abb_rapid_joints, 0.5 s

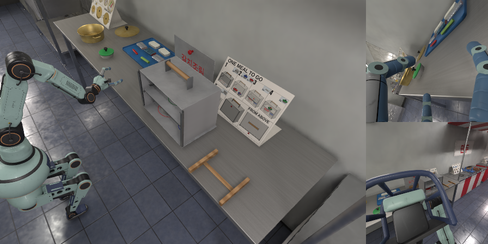R joints 4 12 124 138 67 21, 593 113 82, 83 56 0, 0 0 -100, 111, tips 0 -31 146, 69 40 147, -69 40 146. Torso joints 52. Base. Camera 240 -1133 938, 41 54 -73, 80 -59 1
MoveAbsJ [4.1,12.4,123.5,137.9,67.2,20.7], vmax, fine, tool0;
g_MoveTo 111.0;
Set_thumb [0.0,-30.9,145.9];
Set_index [69.0,39.8,146.7];
Set_middle [-69.4,39.7,146.4];
Set_torso [51.9];
Set_base [0.0,0.0,0.0];

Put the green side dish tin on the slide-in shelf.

MoveAbsJ [-8.2,16.2,118.2,143.7,61.9,16.5], vmax, fine, tool0;
g_MoveTo 111.5;
Set_thumb [0.0,-31.0,145.9];
Set_index [69.4,39.9,146.6];
Set_middle [-69.0,39.8,146.9];
Set_base [0.0,-0.2,0.0];
